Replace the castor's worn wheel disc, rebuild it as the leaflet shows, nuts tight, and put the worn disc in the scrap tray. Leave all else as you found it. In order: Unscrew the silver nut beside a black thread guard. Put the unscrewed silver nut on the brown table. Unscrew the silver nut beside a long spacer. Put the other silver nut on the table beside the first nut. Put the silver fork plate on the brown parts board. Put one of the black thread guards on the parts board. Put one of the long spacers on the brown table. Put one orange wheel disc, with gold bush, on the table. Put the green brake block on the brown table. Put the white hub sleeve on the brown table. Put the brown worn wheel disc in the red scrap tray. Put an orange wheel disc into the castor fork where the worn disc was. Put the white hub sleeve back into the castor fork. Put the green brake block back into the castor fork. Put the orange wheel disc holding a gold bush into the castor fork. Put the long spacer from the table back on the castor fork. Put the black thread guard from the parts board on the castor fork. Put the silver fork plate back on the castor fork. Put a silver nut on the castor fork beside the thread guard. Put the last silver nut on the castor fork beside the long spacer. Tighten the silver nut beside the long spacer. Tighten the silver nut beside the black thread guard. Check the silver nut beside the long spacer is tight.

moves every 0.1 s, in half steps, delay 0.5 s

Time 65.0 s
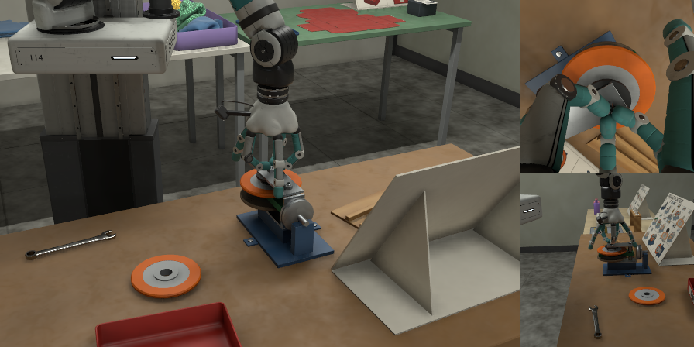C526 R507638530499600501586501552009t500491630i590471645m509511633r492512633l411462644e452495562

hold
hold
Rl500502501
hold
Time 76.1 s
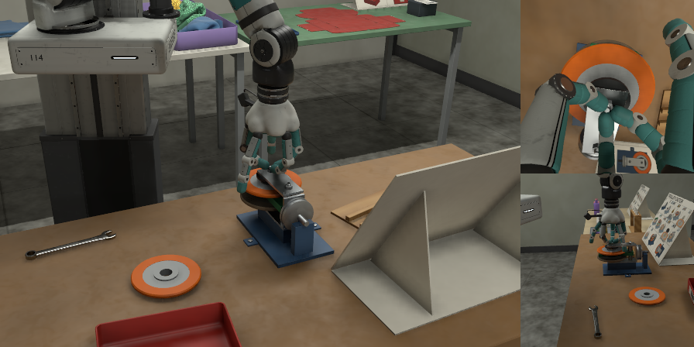C526 R507637530500600501596501472008t500488633i589471645m507510634r492509634l410471645e452495561

R498498502500478500500
R498498502500478500500t500506496
R498498502500478500500i499500500r505496496l501500501
R498498502500478500500
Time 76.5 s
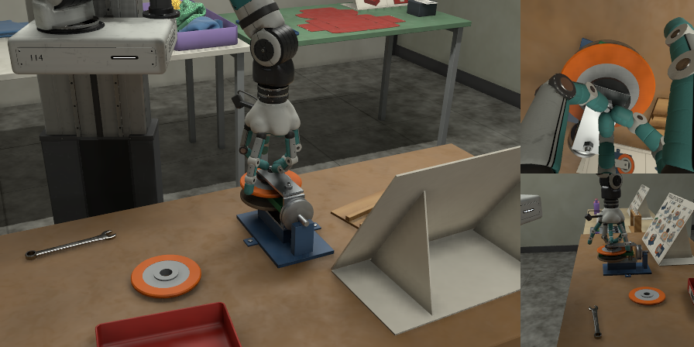C526 R507637530499600501599501487008t500488633i590471645m507510634r492509634l410471644e452495562

R498498502500478500500
R498498502500480500500
R498498502500480500500t500505496m498495496r504497496
R498498502500478500500i501500500
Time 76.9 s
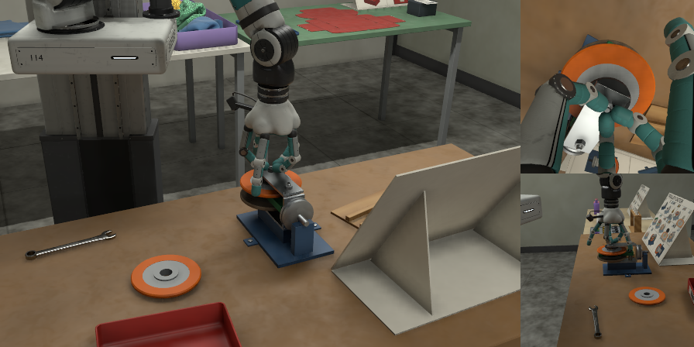C526 R507637530499600501600501504008t500488633i590471645m507510634r492509634l409471644e452495562

R498498502500478498500l499500499
R498498502500478498500
R498498502500478500500
R498498502500478500500
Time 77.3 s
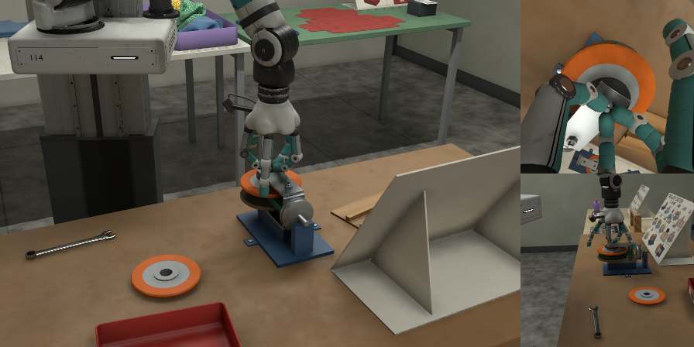C526 R507637530499600501598501519008t500488633i589471645m507510634r492509634l410471645e452495562

R498498502500478500500
R498498502500484500500
hold
Rm497494496r505496496l500502501
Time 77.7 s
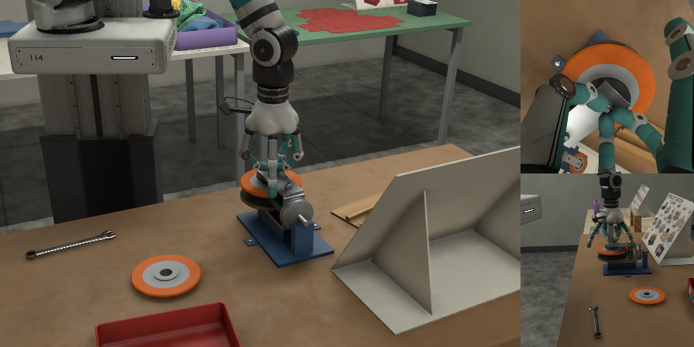C526 R507637530499600501594500535008t500488633i590471645m507510634r492509633l410471644e452495562

Rt500506496i499500500
Rt500507495m497493495l501503501
R498498502500500500500
R498496502
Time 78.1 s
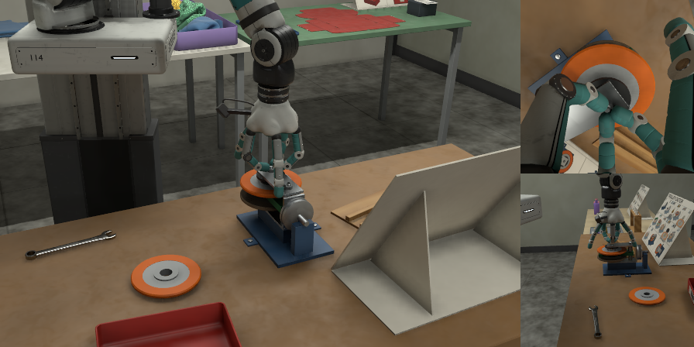C526 R507637530499600501589501545008t500488633i590471645m507510634r492509633l410468644e452495562

hold
R498498502500500500500
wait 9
R498498500m496494495r504495495
hold
hold
hold
hold
R500498502
hold
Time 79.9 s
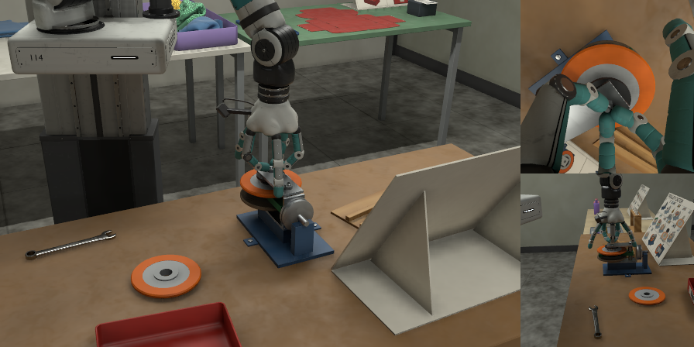C526 R507637530499600501590501544008t500488633i589471645m507510634r492510633l410469644e452495562

hold
R498498502500500500500t500505497m497496497r503496497l501501500
Rt500501499m499499499r501499499l500501500
Rt500499500m500501500r500501500l499500500
Rm501501500r499501500l500500501
Rt500498500l501500500
Rm501501500r499502500
Rt500496500m502503500r498503500l500501500
Rt500494500i509497495m504505500r496505500l494500497
Rt500492499i516495491m505507499r495507499l487498493
Rt500490499i516495490m506508499r494508499l486498492
Ri513496490r496507499l484496489
Ri509497493m503504500
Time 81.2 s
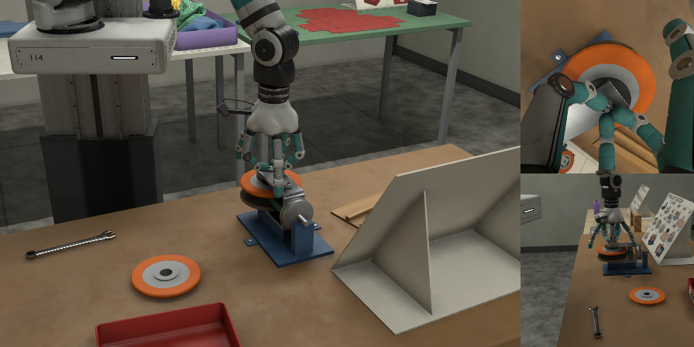C526 R507637530499600501590501544013t500485634i589471645m508512634r491512633l410469644e452495562

Ri506498495r499502500l493497494
hold
Rl498499498
Ri501500499
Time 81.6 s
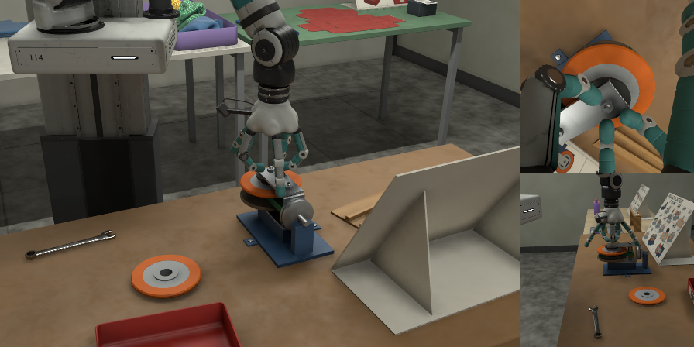C526 R507637530499600501590501544034t500474633i606465635m514520633r485520632l395466636e452495562

hold
hold
hold
hold
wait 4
